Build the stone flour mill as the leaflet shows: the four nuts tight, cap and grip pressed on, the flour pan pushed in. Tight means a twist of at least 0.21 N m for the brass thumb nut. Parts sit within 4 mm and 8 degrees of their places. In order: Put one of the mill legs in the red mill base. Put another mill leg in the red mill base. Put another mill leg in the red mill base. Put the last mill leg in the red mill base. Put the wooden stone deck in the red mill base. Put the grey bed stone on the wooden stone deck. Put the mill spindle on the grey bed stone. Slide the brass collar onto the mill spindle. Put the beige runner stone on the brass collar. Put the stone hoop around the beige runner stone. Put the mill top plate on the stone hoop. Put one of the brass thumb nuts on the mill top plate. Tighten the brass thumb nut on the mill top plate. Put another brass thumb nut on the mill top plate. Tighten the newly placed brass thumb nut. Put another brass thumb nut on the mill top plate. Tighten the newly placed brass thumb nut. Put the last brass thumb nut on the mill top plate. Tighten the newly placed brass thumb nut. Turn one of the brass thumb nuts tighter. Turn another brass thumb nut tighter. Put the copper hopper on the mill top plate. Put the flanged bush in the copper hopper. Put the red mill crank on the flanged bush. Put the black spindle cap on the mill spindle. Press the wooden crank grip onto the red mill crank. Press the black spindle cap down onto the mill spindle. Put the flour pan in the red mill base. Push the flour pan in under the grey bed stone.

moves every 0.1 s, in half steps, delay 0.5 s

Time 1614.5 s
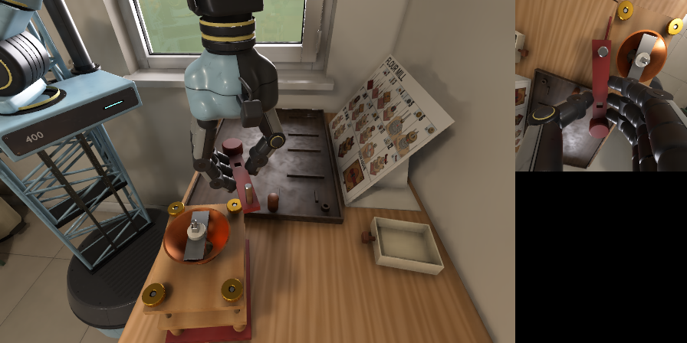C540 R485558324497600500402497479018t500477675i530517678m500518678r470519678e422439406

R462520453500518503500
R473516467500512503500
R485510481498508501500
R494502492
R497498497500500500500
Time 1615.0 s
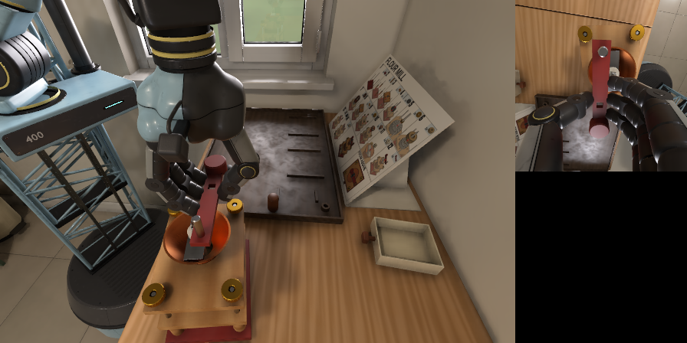C540 R475558311497600500400497506018t500477675i530517678m500518678r470519678e423440401

hold
hold
hold
R500498503502500499500
R500498503503502497500
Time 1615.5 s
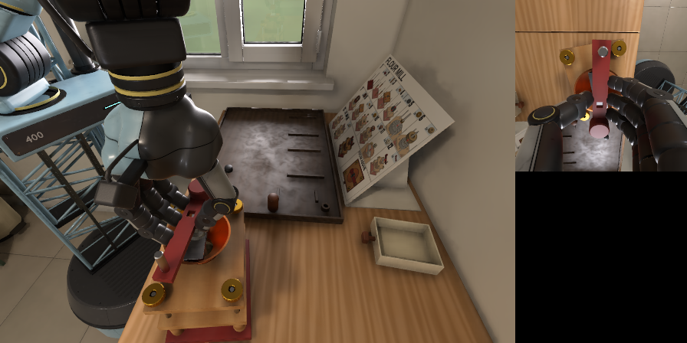C540 R469562303495600500401495517018t500477675i530517678m500518678r470519678e426443397

R498500501
R498502501
R498504501
R498502501
hold
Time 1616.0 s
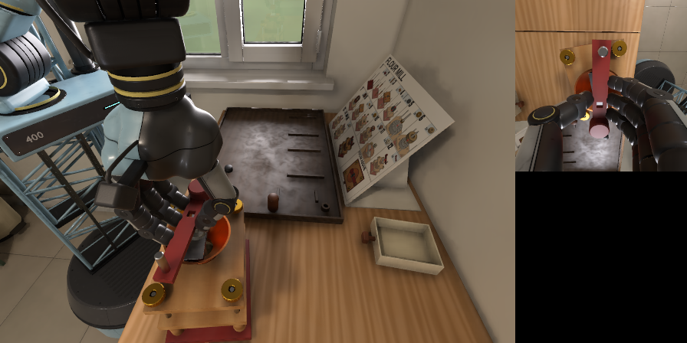C540 R469562304496600501401496516018t500477675i530517678m500518678r470519678e426443397

hold
R500498500
hold
hold
R500498500
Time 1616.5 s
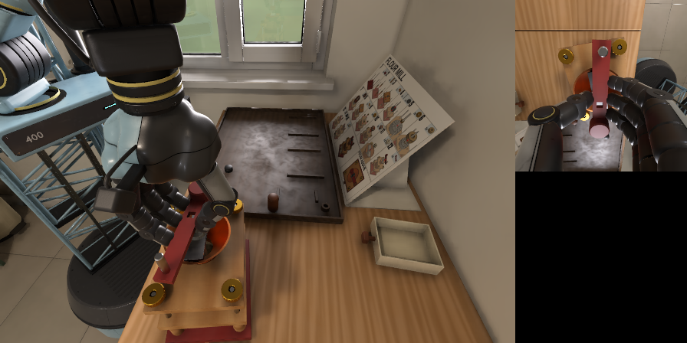C540 R469563304496600502402496517018t500477675i530517678m500518678r470519678e426443396

hold
R500500500
R500502500
R499502498
R499502498
R500502500
R500502500
R500502500
R499502498
R500502500
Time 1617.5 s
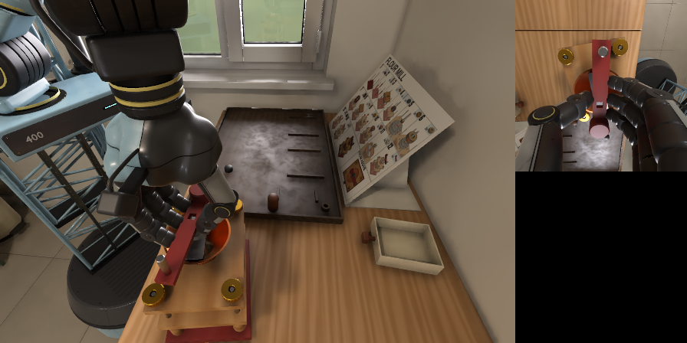C540 R469564304496600502402496517018t500477675i530517678m500518678r470519678e426443396

R500504500r500485494
R500504500
R500504500
R500502500
R498502501
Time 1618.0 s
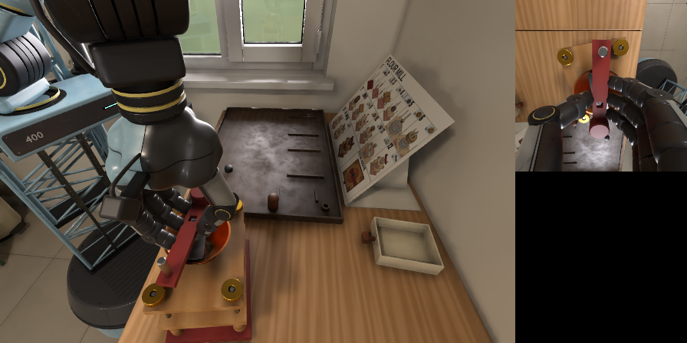C540 R469565304496600502402496517018t500477675i530517678m500518678r470519678e427443396

R497502500
R497502500
R500502500
R501502502
R500504500
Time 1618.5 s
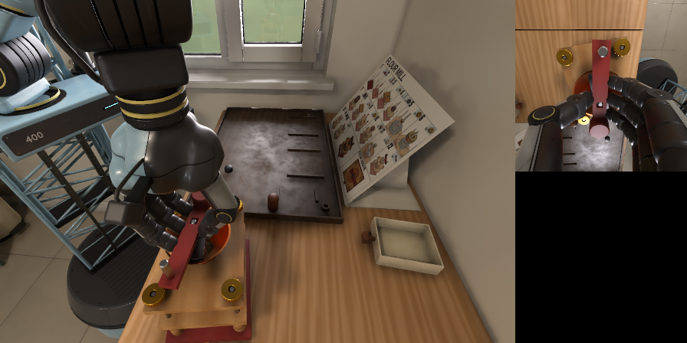C540 R469567304496600502402496517018t500477675i530517678m500518678r470518677e427444395

hold
R498502501
hold
hold
hold
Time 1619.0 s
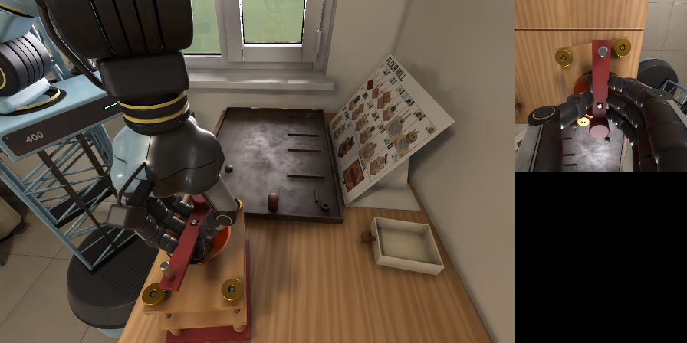C540 R469568304496600502402496517018t500477675i530517678m500518678r470518677e428444395

R500498500500496500500
R500498500500492500500
R500498500500488500500
R500498500500484500500
R502498499502482499500
R503498500502482499500
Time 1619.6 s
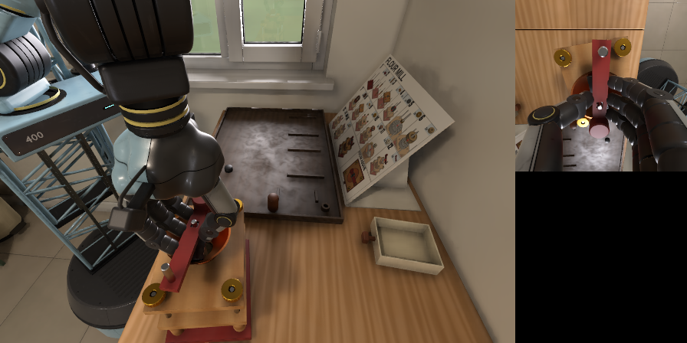C540 R469569304496600502401496517018t500477675i530517678m500518678r470518677e428445395

R500498500500486500500
R500498500500488500500
hold
hold
hold
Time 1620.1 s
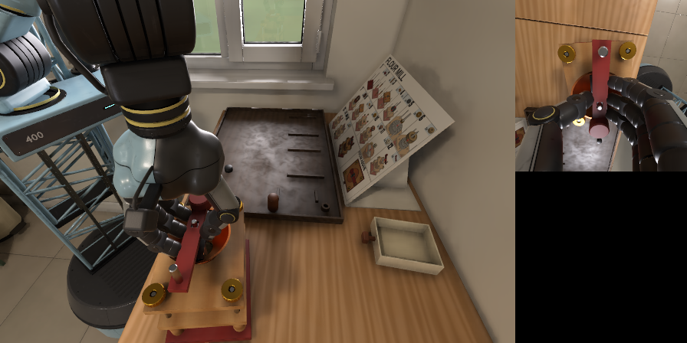C540 R469569304496600502400496504018t500477675i530517678m500518678r470518677e427444394

hold
R500500500
R500502500
R498502501t500524490i500483493
hold
R498500501
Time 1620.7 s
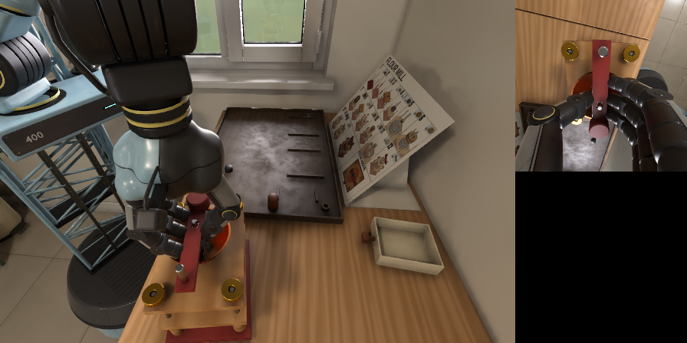C540 R469569304496600501400496497018t500477675i530517678m500518678r470518677e426443393

R501500502
R501502502
R500502500
hold
R498500501
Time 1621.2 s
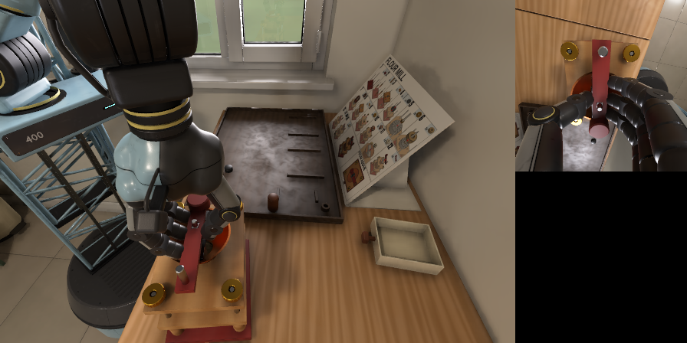C540 R469570304496600501400496497018t500477675i530517678m500518678r470518677e427443393

hold
hold
R500498500
hold
hold
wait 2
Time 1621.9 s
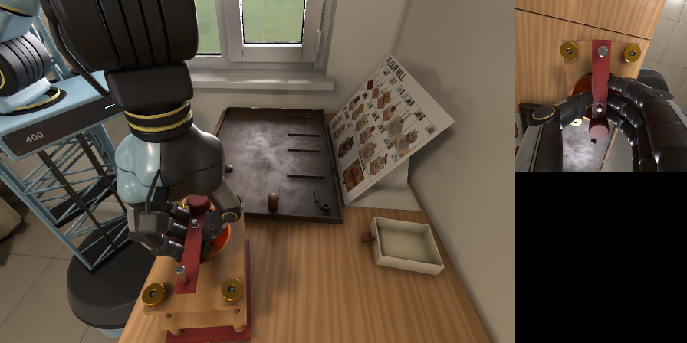C540 R469570304496600501400496497018t500477675i530517678m500518678r470518677e427444393

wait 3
R500500500t500517493i500488495m500490496r500489496
Rt500505498i500496499m500497499r500497499
Rt500499500i500501500m500501500r500501500
hold
Ri500501500m500501500r500501500
Rt500499500i500501500m500501500r500501500
Rt500497500i500503500m500503500r500503500
Rt500495500i500504500m500505500r500504500
Ri500505500m500503500
Rt500499500
Rt500502500i500504500
hold
hold
R498496501
R498494501
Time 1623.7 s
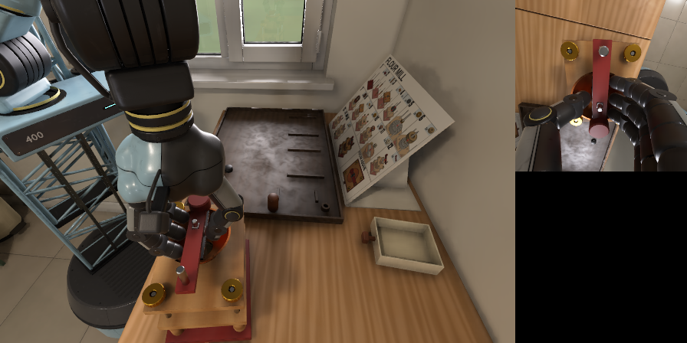C540 R470570304496600501400496497029t500471676i530521678m500523678r470523678e427444393

R500488500i500501500m500502500r500501500
R502484499t500499500i500502500m500503500r500502500
R500476497
R499470498
R500462500i500500501
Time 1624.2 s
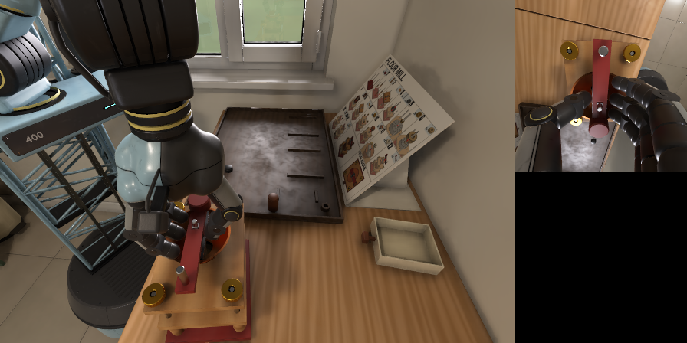C540 R469570304496600501400496497028t500473676i530525677m500523678r470524678e427444393

R501460504
R502458512
R501460517
R502466522
R501476520
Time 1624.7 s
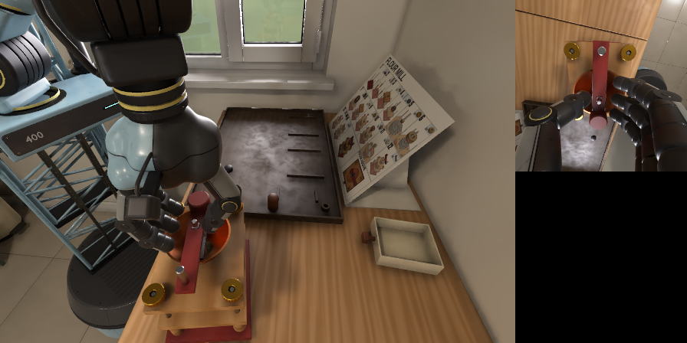C540 R469564304496600501400496497031t500472676i530527677m500526678r470526678e425442394

R503486513
hold
hold
hold
Rt500499501i500501500m500501500r500502501
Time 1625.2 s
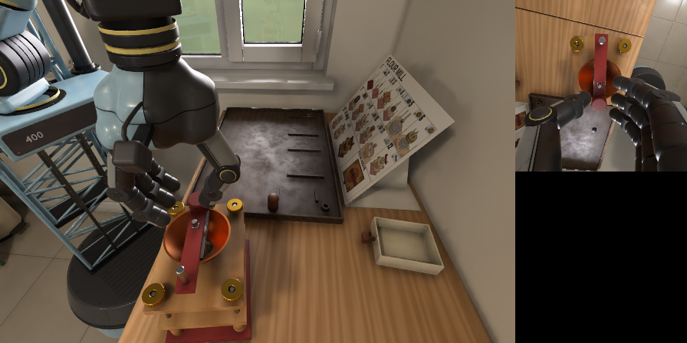C540 R470554307496600501400496497031t500472676i530526678m500526678r470526678e420437397

Rt500489504i500511503m500511503r500518504
Rt500467507i500529505m500528505r500547504
Rt500447503i500549503m500549503r500579489
Rt500449498i500549498m500549498r500573481
Rt500460493
Rt500479494i500520495m500520495r500521488
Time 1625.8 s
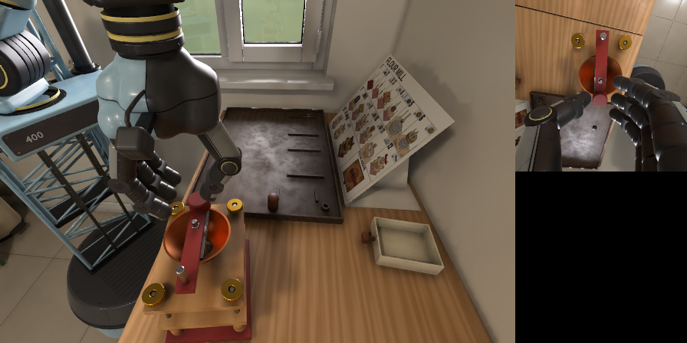C540 R470553308496600501400496497032t500472676i530526678m500527678r470526678e418437398

Rt500490496r500513490
hold
Rr500506495
Ri500507497
Ri500517491
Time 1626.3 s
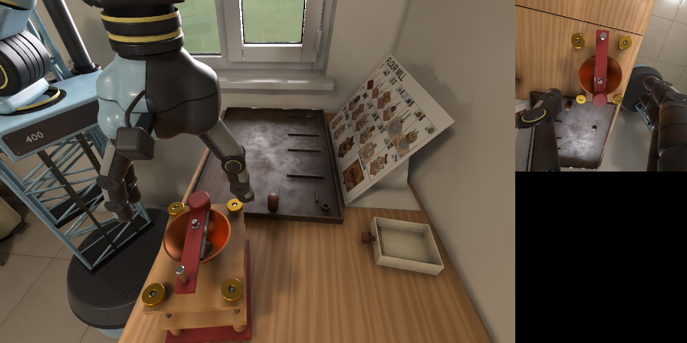C540 R470553308496600501400496497140t500417680i530581681m500581681r470611667e418437398

Ri500528483
Ri500524485
Ri500516489
Ri500510492
hold
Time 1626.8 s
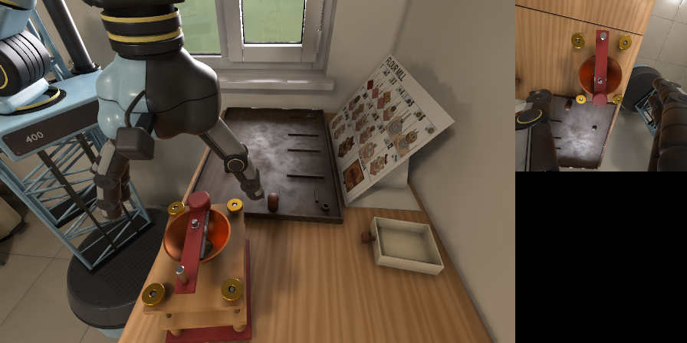C540 R470553308496600501400496497152t500408676i530591678m500590678r470625657e418437398

hold
R498500507500496500500t500503500m500498500
R497502518500492500500t500506500m500495500
R501504536499488498500t500509500m500492500
R503508552499482498500t500510500m500490500
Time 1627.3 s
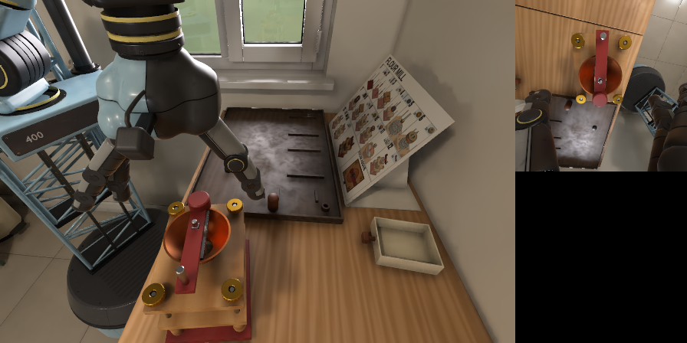C540 R470553308496600501400496497152t500407676i530621660m500590678r470625657e418437398

R503508564500476500500t500511500m500490500
R500508572500472500500t500509500m500489500
R498506577500472500500t500507500m500490500
R496506578500472500500t500506499m500490499
R500504580500472500500t500506499m500489499
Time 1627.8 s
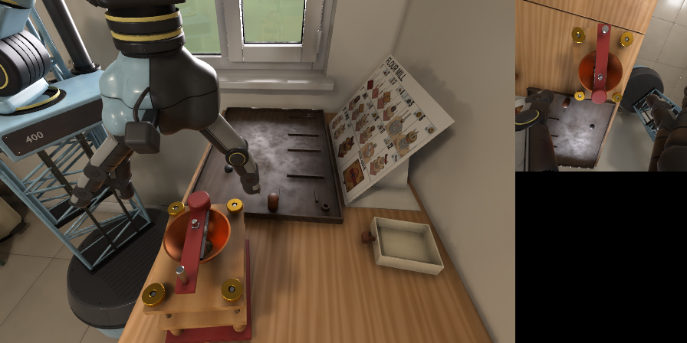C540 R470554312497600501400497492149t500413676i530624657m500585679r470625657e416435400

R504502581500470500500t500507500m500489500
R504502581500470500500t500508500m500489500
R502504578500472500500t500508500m500489500
R501512574500472500500t500509500m500488500
R500520572500472500500t500509500m500488500e478492520
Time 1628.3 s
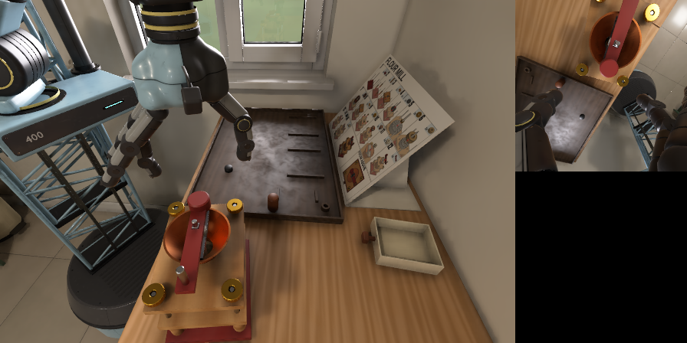C540 R470556330497600500405497469120t500426676i530624657m500569678r470625657e407429407

R498526574500470500500t500509500m500488500e485496520
R501530574502470499500t500509500m500488500
R497536569502470499500t500509500m500488500
R495542563500472500500t500509500m500488500
R495546563500472500500t500510500m500495500
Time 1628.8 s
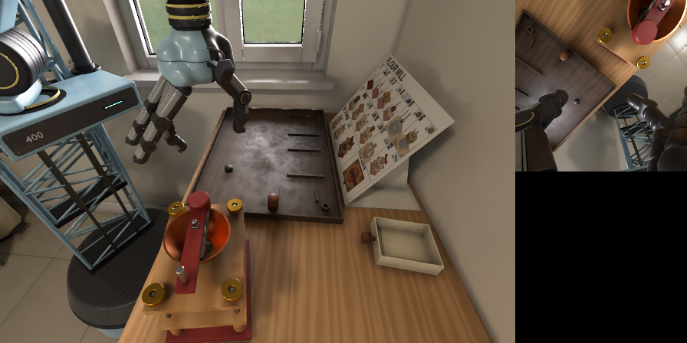C540 R471557351498600498416497445093t500436676i530624657m500552678r470625657e397424413

R498550564500474500500t500511500m500495500
R498554558502474499500t500512500
R500556554503474500500t500512500m500498500
R498558551500476500500t500508500
R498562551500476500500t500506498i500498502m500489497r500498501
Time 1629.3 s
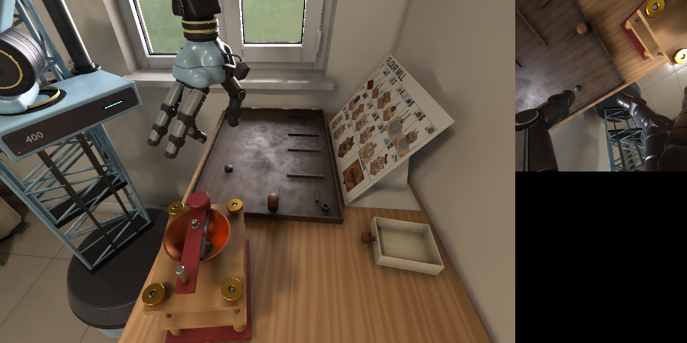C540 R470566369498600498434497425063t500448676i530624657m500534678r470625657e395424417

R495566548502476499500t500501500i500501500m500499500r500500499
R497568541502480499500t500504500m500501501r500501499
R498572533502484499500t500506499i500499501m500495499r500500501
R497572525500488500500t500515496i500495504m500481493r500496504
R499568514t500502500i500501499m500503500r500499500
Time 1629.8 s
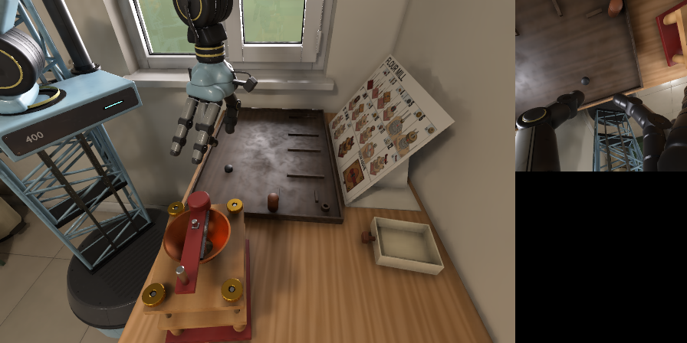C540 R470580383498600497453497412044t500462676i530624657m500530678r470625657e400427421

R498556507t500498501
R498540504i500505496
R500524503i500504496
Ri500502498r500505496
R500502500
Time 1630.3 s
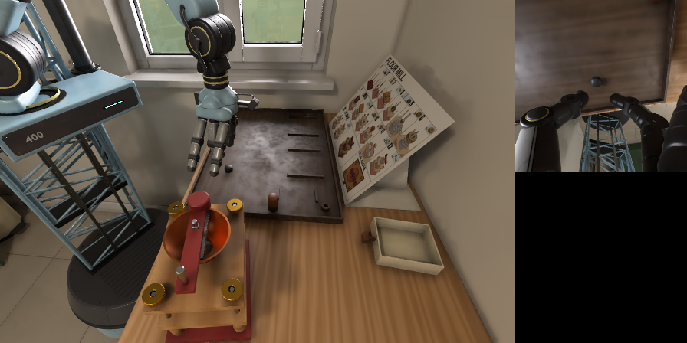C540 R469598394498600497469497405027t500470675i530622659m500520676r470624658e411433424

hold
Rr500504496
hold
R500502500
R501504502r500504496
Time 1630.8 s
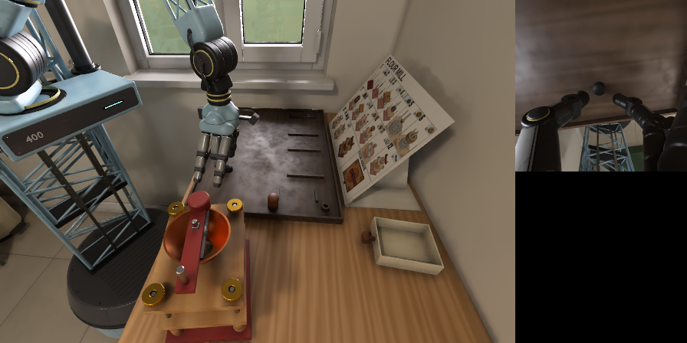C540 R469608395499600497469497405037t500469676i530624658m500529678r470620662e418438423

R501506502
R500508500
R498508501
R498508501
R497508500
R499510498
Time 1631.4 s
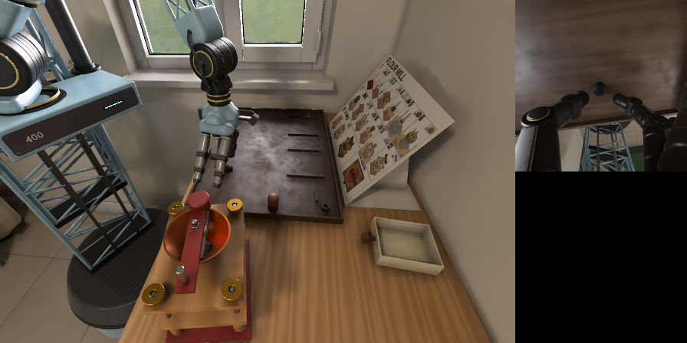C540 R469608395499600497469497405038t500468676i530625657m500529678r470621660e419439423

R500510497
R502508499
R499508498
R499510498
R499510498
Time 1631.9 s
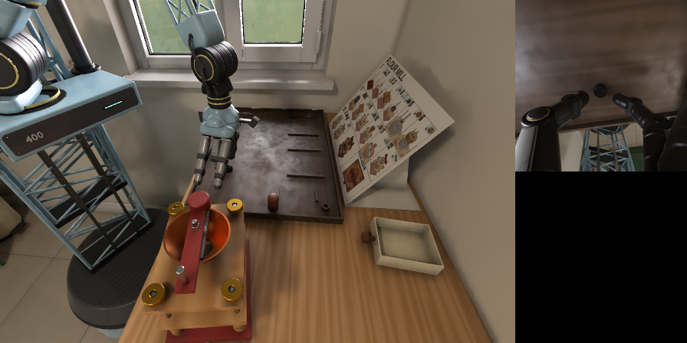C540 R469610395499600497469497405038t500468676i530625657m500529678r470622660e420440423

R500510500
R498508501
hold
R500502500
hold
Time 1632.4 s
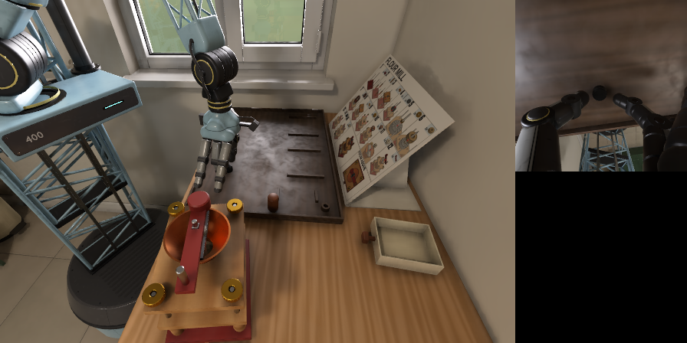C540 R469613395499600497469497405038t500468676i530625657m500529678r470622660e422441422

hold
hold
R500500500
R503500500
R504502502
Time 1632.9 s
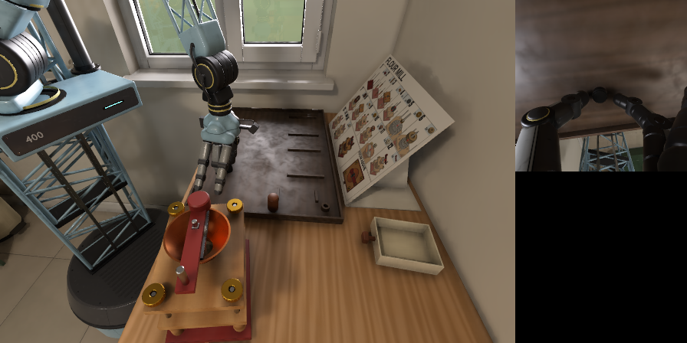C540 R469615395499600497469497405038t500468676i530625657m500529678r470622660e424442422

R503502500
hold
hold
hold
hold
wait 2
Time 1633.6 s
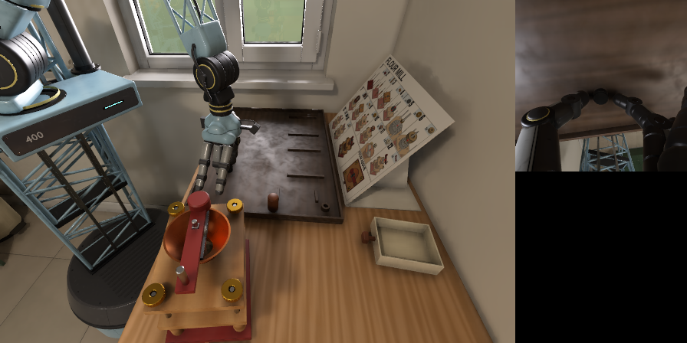C540 R470615395499600497469497405038t500468676i530625657m500529678r470622660e424443422

hold
Rr500503497
Rt500503500m500497500
R500498500t500504500m500496500
Rt500504500
Rt500504500m500496500
Rt500504500m500496500
Rt500504500m500496500
Rt500504500m500496500
Rt500504500m500496500
Rt500504500m500496500
Rt500499500m500501500
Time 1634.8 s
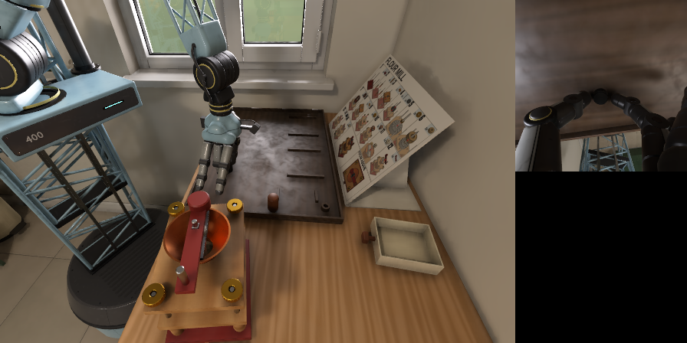C540 R470615395499600497469497405030t500472676i530625657m500526678r470621660e424442422

Rt500502499i500498501m500496498r500503497
Rt500505498i500493506m500492497r500499501
Ri500493506r500494505
Ri500492506r500492506
Ri500492506r500492506
Ri500492506r500493505
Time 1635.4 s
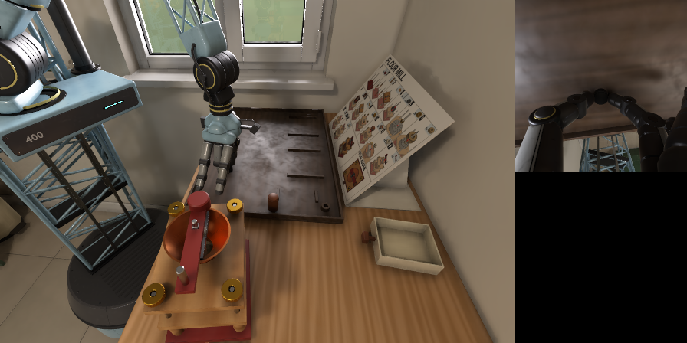C540 R470615395499600497469497405021t500477676i530625657m500521678r470621660e424442422

Ri500492505r500493504
Ri500492505
Ri500492505r500495503
Ri500492505r500493504
Ri500492504r500493504
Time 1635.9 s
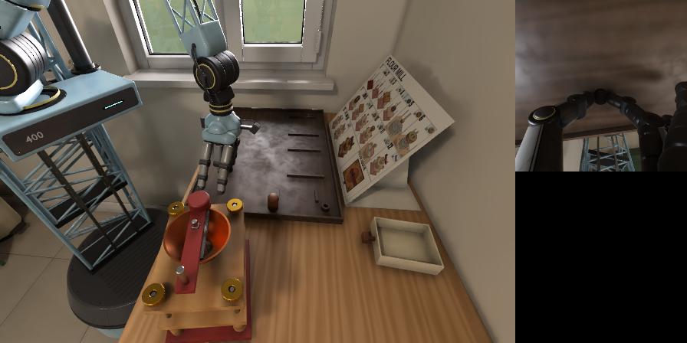C540 R470615395499600497469497405019t500477675i530615665m500519677r470613667e424442422

hold
hold
R500498500i500496501r500498501
R500494500
R500490500
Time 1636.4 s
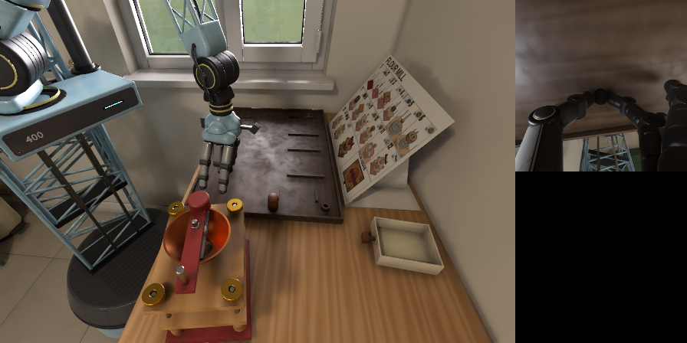C540 R470615395499600497469497405019t500477675i530603672m500519677r470604672e424442422

R499486498
R500482500
R500480500
R498478501
R499476498
